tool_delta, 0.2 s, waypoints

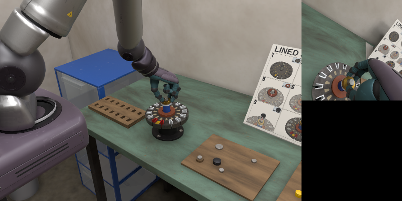R 18 452 816, -2 100 -1, 86 2 51, 18, tips 17 43 120, 27 77 126, 6 75 127, -10 41 57, -21 40 52. Base. Camera 592, -3 48 87, 100 6 0

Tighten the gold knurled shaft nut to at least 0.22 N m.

R499491505501500500485t502519491i494471492m499475491r500502499l501500500 B500500500
